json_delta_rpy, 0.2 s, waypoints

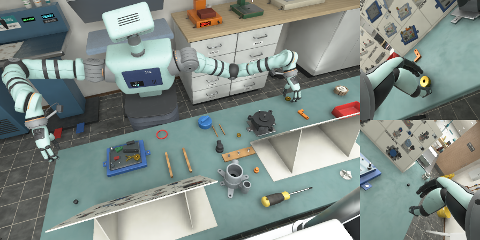R 528 -317 154, 0 0 -100, 99 17 0, 35, tips 12 16 105, 18 63 105, 3 63 106. L 251 747 19, 0 0 -100, -93 -36 0, 40, tips 13 -13 104, 18 -66 105, 3 -66 105. Base. Camera 973 164 738, -67 0 -74, 9 99 -8

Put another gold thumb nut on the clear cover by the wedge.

{"right": {"position": {"x": -0.1, "y": -0.1, "z": 0.0}, "rotation": {"roll": 0.1, "pitch": 0.0, "yaw": 0.0}, "grip": 0.43, "thumb": {"thumb_x": 0.1, "thumb_y": -0.2, "thumb_z": 0.0}, "index": {"index_x": 0.0, "index_y": 0.1, "index_z": 0.0}, "middle": {"middle_x": 0.0, "middle_y": 0.1, "middle_z": 0.0}}, "left": {"position": {"x": 0.0, "y": 0.3, "z": -2.7}, "grip": 0.51, "thumb": {"thumb_x": 0.1, "thumb_y": 0.2, "thumb_z": 0.0}, "index": {"index_x": 0.0, "index_y": -0.2, "index_z": 0.0}, "middle": {"middle_x": 0.0, "middle_y": 0.5, "middle_z": 0.0}}, "base": {"forward": -0.1, "left": 0.0, "turn_left": 0.0}}
